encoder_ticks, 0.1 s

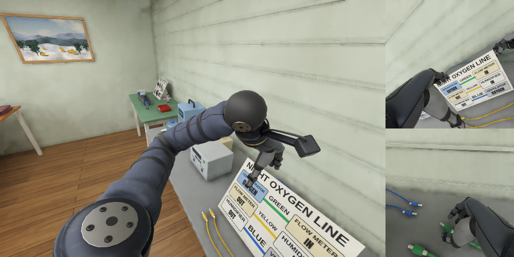R joints 36 6 -24 53 25 -37 41, 714 -88 48, 16 55 -82, 96 -30 -1, 18, tips 14 24 124, 15 70 125, 7 44 74, -10 41 66, -22 39 59. L joints 72 52 -36 134 70 -114 62, 430 219 436, 0 0 -100, -100 0 0, 96, tips 15 12 123, 21 -106 124, 4 -106 125, -13 -107 122, -28 -104 102. Torso joints 795. Base. Head 55 28. Camera 102 75 734, 51 72 -47, 82 -57 0
2462,2114,1778,2653,2329,1623,2516,18,14,24,124,15,70,125,7,44,74,-10,41,66,-22,39,59,2865,2635,1639,3567,2844,747,2753,96,15,12,123,21,-106,124,4,-106,125,-13,-107,122,-28,-104,102,795,0,0,2048,2674,2368

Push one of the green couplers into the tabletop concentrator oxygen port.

2461,2117,1778,2674,2323,1606,2526,18,15,24,124,15,70,125,7,44,74,-10,40,65,-21,39,59,2882,2630,1640,3560,2856,737,2754,96,15,12,123,21,-106,124,4,-106,125,-13,-107,122,-28,-104,102,782,0,0,2048,2674,2368
